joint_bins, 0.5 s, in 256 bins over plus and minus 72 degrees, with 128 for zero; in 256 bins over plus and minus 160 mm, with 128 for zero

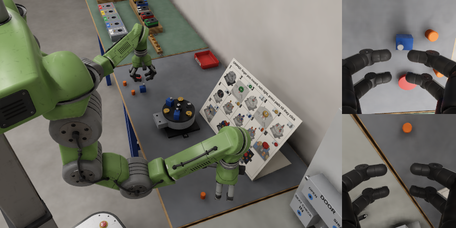R joints 30 -7 44 81 107 163 36, 424 -398 100, 0 0 -100, 76 65 0, 29, tips 18 -23 130, 18 23 131, -18 23 131, -18 -22 130. L joints 12 30 17 55 135 128 95, 607 306 62, 0 0 -100, -89 46 0, 20, tips 18 18 130, 18 -18 131, -18 -18 130, -18 18 131. Torso joints 795. Base. Camera -75 -721 1012, 46 55 -70, 76 -65 -1

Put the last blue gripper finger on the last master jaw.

128 128 128 128 128 128 128 59 128 128 128 128 128 128 128 128 128 128 128 128 128 127 126 128 130 125 130 45 128 129 128 128 127 128 128 128 128 128 128 128 128 128 128 128
